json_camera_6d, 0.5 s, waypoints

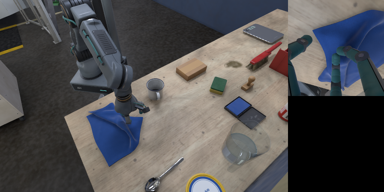R -64 99 718, 6 64 76, -83 46 -32, 37, tips 0 -60 146, 9 5 147, -8 5 147. Camera 662, -6 -64 -76
{"arm": {"position": [-0.064, 0.099, 0.718], "rotation": [0.553, 0.615, -0.561, -0.831, 0.457, -0.318], "gripper": 0.037, "thumb": [0.000, -0.060, 0.146], "index": [0.009, 0.005, 0.147], "middle": [-0.008, 0.005, 0.147]}}

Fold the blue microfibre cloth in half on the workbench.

{"arm": {"position": [-0.059, 0.126, 0.746], "rotation": [0.596, 0.592, -0.543, -0.801, 0.488, -0.347], "gripper": 0.037, "thumb": [0.000, -0.060, 0.146], "index": [0.009, 0.005, 0.147], "middle": [-0.008, 0.005, 0.147]}}
